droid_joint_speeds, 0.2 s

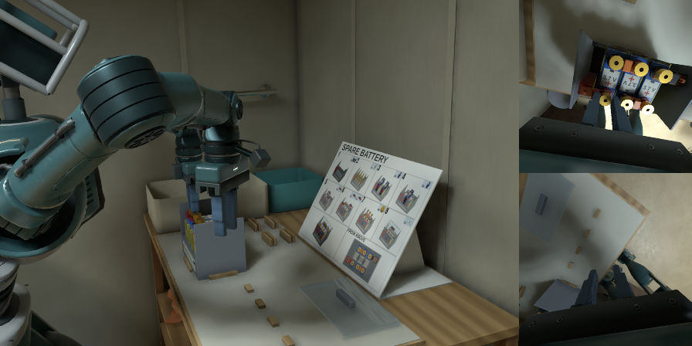R joints 138 50 -125 120 -61 81 104, 366 -209 1000, -2 1 -100, -71 -70 1, 28. L joints 102 47 -96 120 99 -89 -107, 383 165 930, 0 0 -100, 2 -100 0, 20. Torso joints 322. Base. Camera 158 -999 1289, 32 92 -23, 94 -34 -5

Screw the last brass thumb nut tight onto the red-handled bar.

[-0.01, 0.00, -0.01, 0.01, -0.02, -0.02, 0.00, 0.74, -0.09, 0.00, 0.08, 0.01, -0.05, -0.04, -2.08, 1.00, 0.007, 0.000, 0.000, 0.00]
